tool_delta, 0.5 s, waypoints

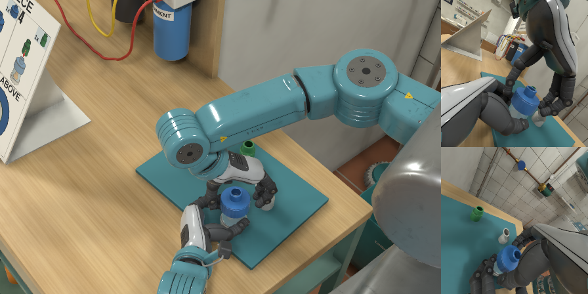R 99 916 698, 0 100 0, 97 0 24, 65, tips 15 7 124, 21 86 126, 4 86 126. L 96 954 698, 74 34 58, 61 0 -79, 34, tips 17 -20 125, 21 -69 125, 4 -71 125. Base. Camera 993, 6 74 67, 100 -8 0

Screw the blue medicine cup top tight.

R501500500500500414499t500500501i500500500m500500500 L499500500500500500485t501470491i500520493m500510497 B500500500
